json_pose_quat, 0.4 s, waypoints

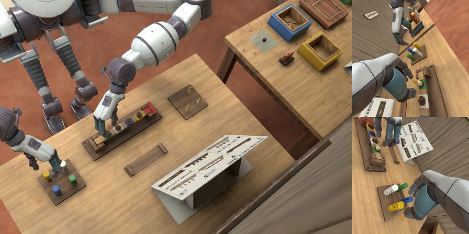R 660 -293 132, 26 -18 -95, 74 66 7, 47, tips 21 24 153, 29 91 155, 6 92 154. L 627 -3 117, 30 1 -95, -39 91 -11, 33, tips 21 -31 153, 30 -84 154, 6 -84 154. Base. Camera 1194 -290 1449, -31 36 -88, 56 81 14
{"right": {"position": [0.660, -0.293, 0.132], "rotation": [0.156, 0.408, 0.899, -0.031], "gripper": 0.047, "thumb": [0.021, 0.024, 0.153], "index": [0.029, 0.091, 0.155], "middle": [0.006, 0.092, 0.154]}, "left": {"position": [0.627, -0.003, 0.117], "rotation": [0.149, -0.207, 0.966, -0.027], "gripper": 0.033, "thumb": [0.021, -0.031, 0.153], "index": [0.030, -0.084, 0.154], "middle": [0.006, -0.084, 0.154]}, "base": [0.000, 0.000, 0.000]}

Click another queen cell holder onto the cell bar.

{"right": {"position": [0.660, -0.293, 0.133], "index": [0.029, 0.092, 0.154]}, "left": {"position": [0.642, 0.092, 0.143], "rotation": [0.146, -0.286, 0.947, -0.002], "index": [0.030, -0.085, 0.154], "middle": [0.005, -0.085, 0.154]}, "base": [0.001, 0.000, 0.000]}
